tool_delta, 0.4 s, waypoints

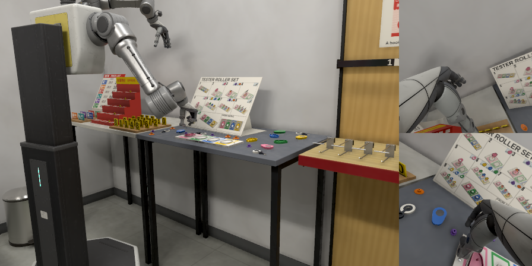R -76 295 1705, -9 99 8, 68 0 73, 14, tips 16 29 122, 18 72 123, 7 47 81, -11 43 71. L -218 -152 1999, 0 100 0, -51 0 -86, 104, tips 9 10 133, 25 -112 135, 7 -113 135, -11 -113 131. Base. Camera 1196, -1 19 98, 100 3 0

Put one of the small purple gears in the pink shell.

R510513517503500470499t500501500i500500500m500500498r500500500 L499500500500500500500
